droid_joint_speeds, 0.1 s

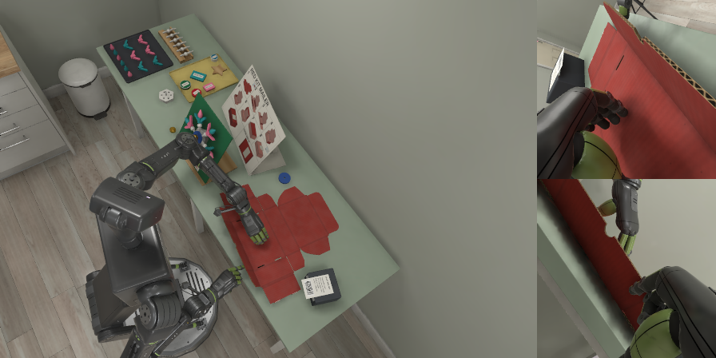R joints -39 19 -15 139 -7 -24 -7, 319 -135 877, 62 1 -78, 68 50 54, 70, tips 15 -12 123, 15 103 125, 6 43 74, -10 40 66, -22 39 60. L joints 65 37 -87 103 66 -40 -29, 463 25 872, 35 -3 -94, 0 100 -3, 80, tips 14 0 124, 21 -97 124, 4 -94 125, -12 -95 121, -27 -95 107. Torso joints 455. Base. Camera 160 -472 2444, 25 40 -88, 92 -37 10

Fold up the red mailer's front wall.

[0.43, 0.08, -0.06, 0.10, 0.24, -0.73, 0.04, 0.22, 0.000, 0.000, 0.000, 0.000, 0.000, 0.000, 0.000, 0.000, 0.000, 0.000, 0.000, 0.000, 0.000, 0.000, 0.000, 0.00, 0.00, 0.00, 0.00, 0.00, 0.00, 0.00, 0.18, 0.000, 0.000, 0.000, 0.004, 0.014, 0.007, 0.000, 0.000, 0.000, 0.000, 0.000, 0.000, 0.000, 0.000, 0.000, 0.000, 0.000, 0.000, 0.00]
